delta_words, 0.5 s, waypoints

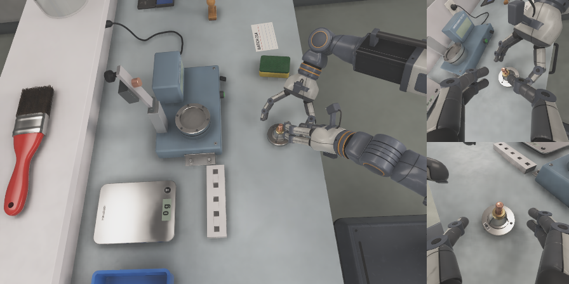R 116 849 485, -43 63 -64, -86 -8 50, 103, tips 0 -61 146, 12 60 147, -12 60 147. L 135 764 425, -54 58 61, 84 42 33, 31, tips 0 25 145, 12 -23 146, -12 -23 146. Camera 889, -9 88 46, 99 10 0

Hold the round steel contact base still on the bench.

R left 10 down 19 near 16 open 1t500500500i500501500m500501500 L right 0 open 1t500500500i500500500m500500500
